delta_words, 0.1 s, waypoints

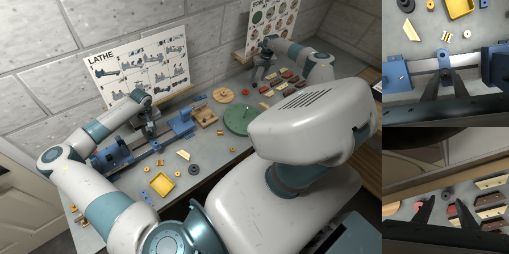R 441 856 989, -1 100 -1, 99 1 16, 59. L -188 825 529, 0 100 0, -82 0 -58, 33. Base. Camera 926, 1 82 58, 100 -1 0

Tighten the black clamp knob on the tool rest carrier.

R right 0 cw 1 L near 1 tipaway 0 close 5 B500500500
